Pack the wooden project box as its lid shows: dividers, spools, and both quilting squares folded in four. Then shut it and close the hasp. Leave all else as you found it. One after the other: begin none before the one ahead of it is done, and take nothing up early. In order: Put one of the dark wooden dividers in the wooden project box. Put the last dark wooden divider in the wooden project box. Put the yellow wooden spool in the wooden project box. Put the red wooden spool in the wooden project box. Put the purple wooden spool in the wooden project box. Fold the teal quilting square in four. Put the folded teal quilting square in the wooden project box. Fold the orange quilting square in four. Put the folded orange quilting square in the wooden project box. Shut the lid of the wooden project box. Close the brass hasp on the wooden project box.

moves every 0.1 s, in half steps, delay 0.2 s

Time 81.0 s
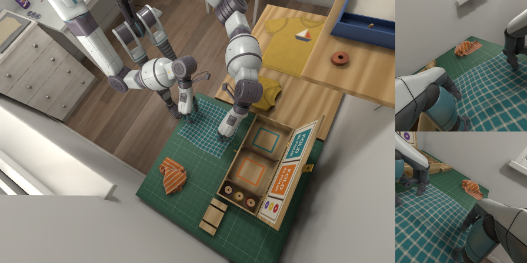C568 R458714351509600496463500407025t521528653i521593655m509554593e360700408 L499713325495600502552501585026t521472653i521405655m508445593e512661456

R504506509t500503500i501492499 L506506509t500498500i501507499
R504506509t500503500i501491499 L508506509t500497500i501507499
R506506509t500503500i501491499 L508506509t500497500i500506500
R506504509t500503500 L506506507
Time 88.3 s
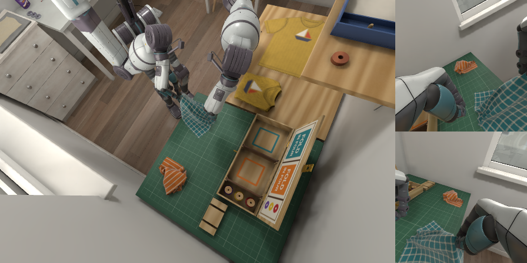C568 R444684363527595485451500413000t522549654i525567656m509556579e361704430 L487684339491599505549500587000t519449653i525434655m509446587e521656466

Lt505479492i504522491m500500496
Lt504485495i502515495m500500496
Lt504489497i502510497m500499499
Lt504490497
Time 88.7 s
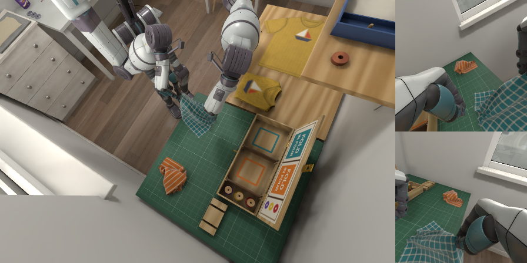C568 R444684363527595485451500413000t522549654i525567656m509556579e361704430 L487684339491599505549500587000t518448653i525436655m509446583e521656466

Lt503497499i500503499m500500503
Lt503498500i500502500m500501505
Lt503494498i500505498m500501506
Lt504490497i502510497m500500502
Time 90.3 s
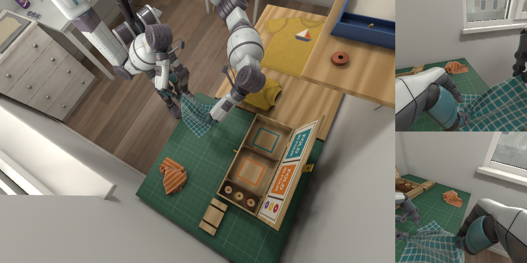C568 R445684363527595485451500413000t522549654i525567656m509556579e361704430 L481700343454587519549507587014t522466654i523418655m509446593e512666464

L481534508
L483528508
L487524507
hold
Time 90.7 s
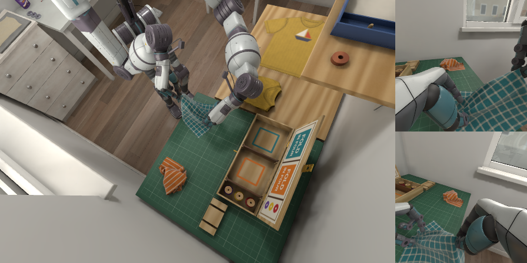C568 R445684363527595485451500413000t522549654i525567656m509556579e361704430 L478707344451585521549507587014t522466654i523418655m509446593e509669465

L498504500
hold
hold
hold
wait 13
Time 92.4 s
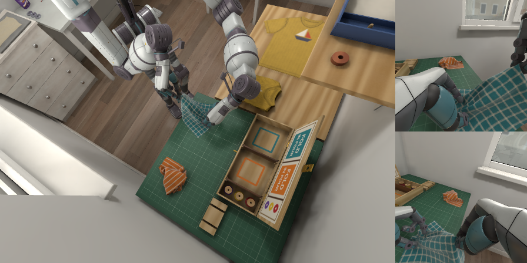C568 R445684363527595485451500413000t522549654i525567656m509556579e361704430 L477709345451585521549507587014t522466654i523418655m509446593e508670466

hold
hold
hold
hold
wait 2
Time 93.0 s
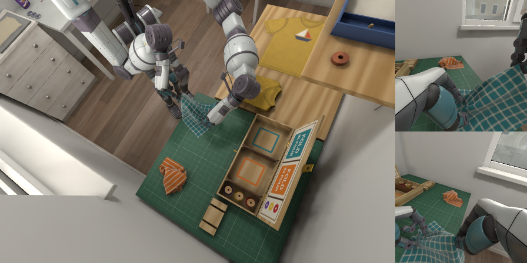C568 R445684363527595485451500413000t522549654i525567656m509556579e361704430 L477709345451585521549507587014t522466654i523418655m509446593e508670466

hold
hold
hold
hold
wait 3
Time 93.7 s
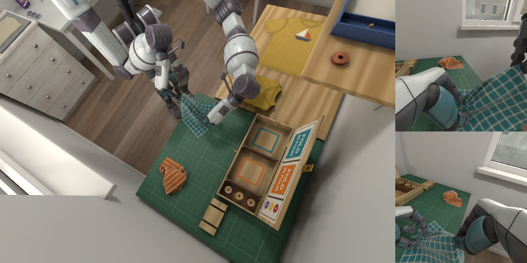C568 R445684363527595485451500413000t522549654i525567656m509556579e361704430 L477709345451585521549507587014t522466654i523418655m509446593e508670466

hold
hold
hold
hold
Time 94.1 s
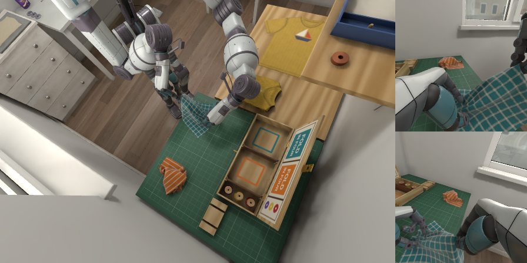C568 R445684363527595485451500413000t522549654i525567656m509556579e361704430 L477709345451585521549507587014t522466654i523418655m509446593e508670466

hold
hold
hold
hold
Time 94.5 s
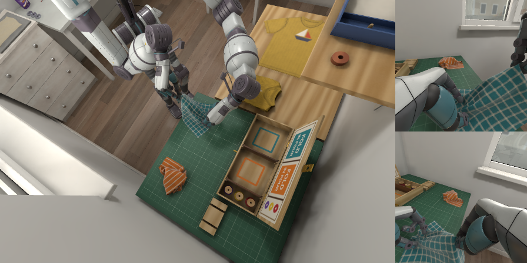C568 R445684363527595485451500413000t522549654i525567656m509556579e361704430 L477709345451585521549507587014t522466654i523418655m509446593e508670466

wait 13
L498502500t500497500i500502500
L496504501t500493500i501506500
L496506501i501506500
L498504500t500494500i501507500
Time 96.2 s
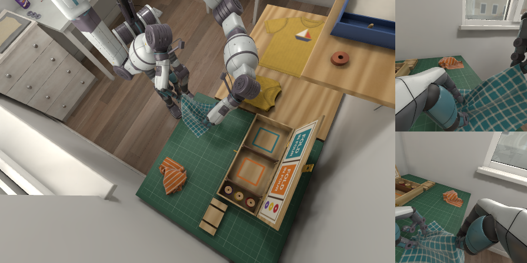C568 R445684363527595485451500413000t522549654i525567656m509556579e361704430 L476710345451585521549507587010t522463654i523420655m509446593e508670466

Lt499494500i500506500
Li500506500
Lt500494500i501507500
Lt500494500i501507500
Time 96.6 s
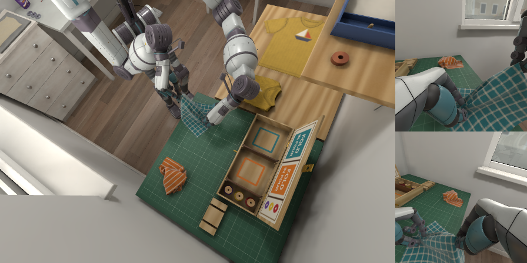C568 R445684363527595485451500413000t522549654i525567656m509556579e361704430 L476710345451585521549507587000t521456654i524428655m509446593e508670466

Lt500494499i501507499
Lt500494499i501507498
Li500503499
Lt501492498i501507498m500500499
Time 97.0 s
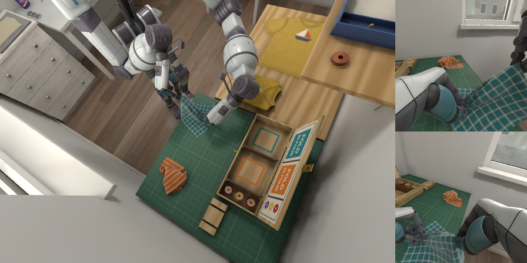C568 R445684363527595485451500413000t522549654i525567656m509556579e361704430 L476710345451585521549507587000t521453654i525433656m509446593e508670466

Lt501488496i502513496m500500496
Lt502485495i503516495
Lm500500496
Lm500500496
Li502515495m500500496
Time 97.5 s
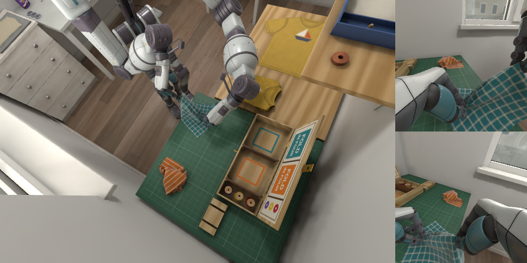C568 R445684363527595485451500413000t522549654i525567656m509556579e361704430 L476710345451585521549507587000t521452654i525433656m509446589e508670466

Lt501483495m500500496
Lm500500496
Lm500500496
Li502516495m500500496
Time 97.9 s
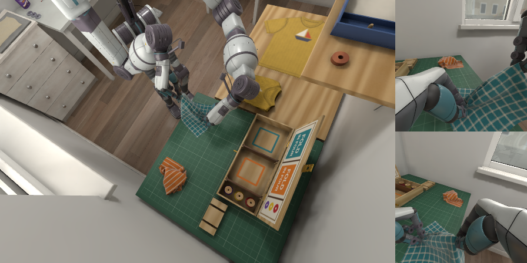C568 R445684363527595485451500413000t522549654i525567656m509556579e361704430 L476710345451585521549507587000t521453654i525433656m509446584e508670466

Lm500499497
hold
Lt502482494m500499499
hold
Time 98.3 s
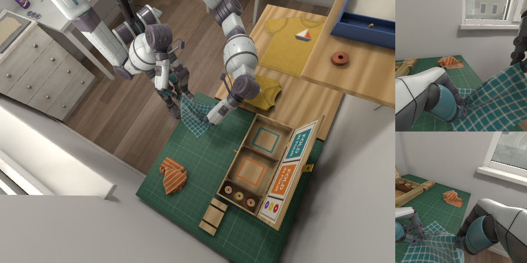C568 R445684363527595485451500413000t522549654i525567656m509556579e361704430 L476710345451585521549507587000t521453655i525434655m509444579e508670466

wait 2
L500496500500500498500
L508474498496500489500
L516450497491498477500
L519430494489498470500
L515426495489498468500
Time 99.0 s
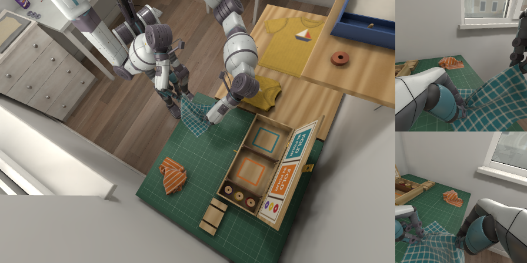C568 R445684363527595485451500413000t522549654i525567656m509556579e361704430 L478705344458589518549505587000t521453655i525434655m509444579e511668467

L513420493487500466500e542460505
L509422496487500466500
L507434496490500472500
L503452497492500481500
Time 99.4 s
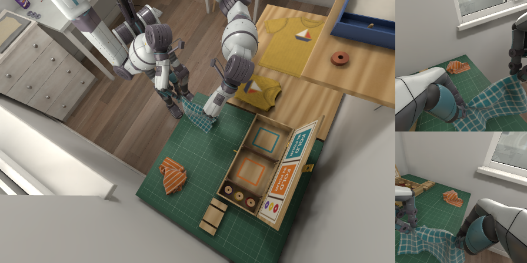C568 R445684363527595485451500413000t522549654i525567656m509556579e361704430 L482689343482598509549501587000t521453655i525434655m509444579e519660468

L502476498496500491500
L502492500499500496500
R500500500
L500500500
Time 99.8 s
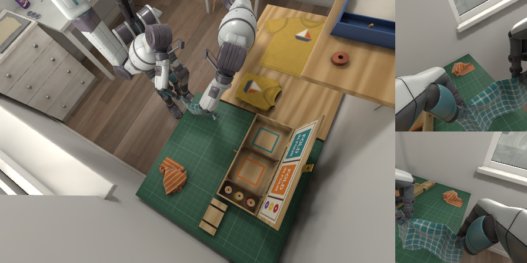C568 R445684363527595485451500413000t522549654i525567656m509556579e361704430 L483683342491599505549500587000t521453655i525434655m509444579e521657468

hold
hold
hold
hold
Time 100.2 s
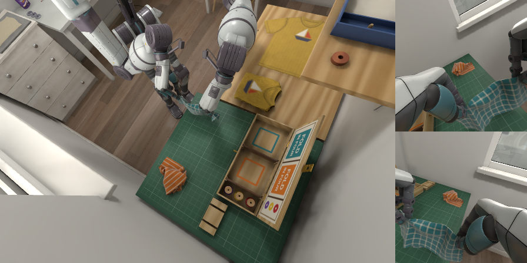C568 R445684363527595485451500413000t522549654i525567656m509556579e361704430 L483683342491599505549500587000t521453655i525434655m509444579e521657468

hold
hold
hold
hold
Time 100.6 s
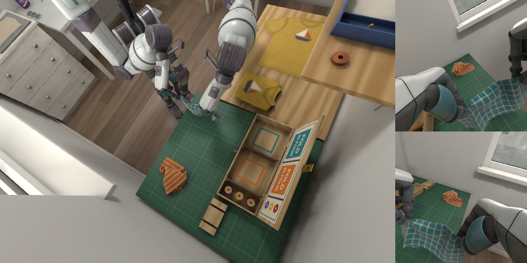C568 R445684363527595485451500413000t522549654i525567656m509556579e361704430 L483683342491599505549500587000t521453655i525434655m509444579e521657468

hold
hold
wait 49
R491516486503500497500 L488514482503500497500
R481530469509500496500 L478528464509502494500
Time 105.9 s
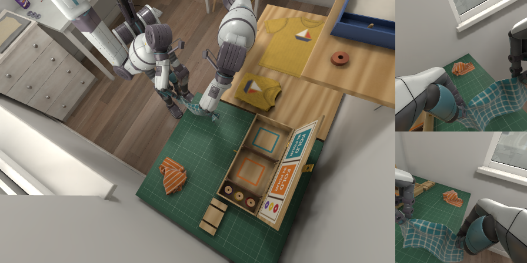C568 R445684363527595485451500413000t522549654i525567656m509556579e361704430 L483683342491599505549500587000t521453655i525434655m509444579e521657468

R472542455513500493500 L469538450513504493500
R471542449514500491500 L467538442514502491500
R468544448516500490500e473500500 L464538438516502490500
R468542448516500490500e476500493 L464536436516504488500
